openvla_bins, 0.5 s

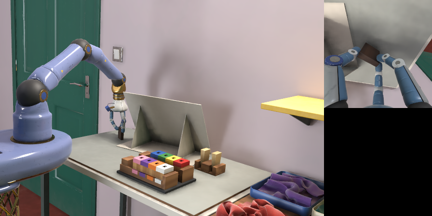R -224 100 1957, -2 98 20, -48 -19 86, 35, tips 0 -54 148, 9 0 147, -10 9 149. Base. Camera 574, 6 -98 -20

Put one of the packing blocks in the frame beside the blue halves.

101 103 122 128 130 128 36 128 127 128 129 134 130 128 129 128 128 128 128
